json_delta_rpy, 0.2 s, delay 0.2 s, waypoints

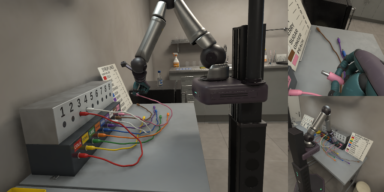R 450 -154 160, 37 -17 -91, -43 -90 -1, 2, tips 18 34 106, 18 58 108, 6 45 63, -10 43 56, -22 42 51. Base. Camera 319 1025 416, 7 -97 -21, -100 -6 -7

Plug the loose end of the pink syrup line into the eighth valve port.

{"arm": {"position": {"x": 77.5, "y": 44.6, "z": 0.0}, "rotation": {"roll": -1.5, "pitch": -1.0, "yaw": 16.1}, "grip": 0.00, "thumb": {"thumb_x": 1.8, "thumb_y": 15.5, "thumb_z": -8.6}, "index": {"index_x": 4.0, "index_y": -15.9, "index_z": -10.1}, "middle": {"middle_x": 0.0, "middle_y": -0.7, "middle_z": -0.1}, "ring": {"ring_x": -0.5, "ring_y": -0.5, "ring_z": 0.5}, "little": {"little_x": 0.6, "little_y": -1.0, "little_z": 0.6}}}
